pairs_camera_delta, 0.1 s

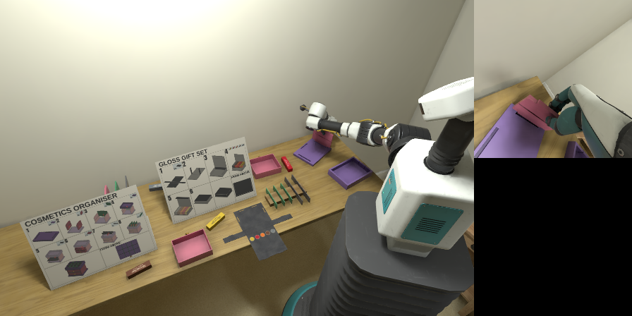R 482 -142 1707, 13 76 64, 71 -52 48, 3, tips 16 38 124, 23 56 125, 6 56 125, -11 43 56, -22 42 51. Base. Camera 1981, -2 -72 -69

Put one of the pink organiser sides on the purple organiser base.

position x=-1 y=+0 z=+0 rotation rx=-0.1 ry=+0.0 rz=+0.0 grip=-3 thumb thumb_x=+4 thumb_y=+17 thumb_z=-6 index index_x=-1 index_y=-11 index_z=-5 middle middle_x=+0 middle_y=-7 middle_z=-3 ring ring_x=+0 ring_y=+0 ring_z=+0 little little_x=+0 little_y=+0 little_z=+0 | base forward=+0 left=+0 turn_left=+0.0
